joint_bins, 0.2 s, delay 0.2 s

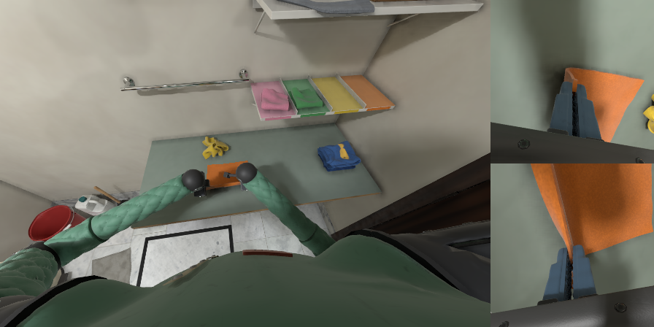R joints 2 17 -35 122 3 -97 129, 549 -67 843, 34 0 -94, 94 0 34, 4. L joints 25 44 -63 124 22 -85 -22, 549 144 841, 35 -1 -94, 94 0 35, 3. Torso joints 854. Base. Head -9 54. Camera 131 -9 1603, 57 -9 -82, -15 -99 0

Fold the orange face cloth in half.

120 131 126 130 123 133 131 4 122 130 125 131 120 130 132 6 127 128 128 128 128 128
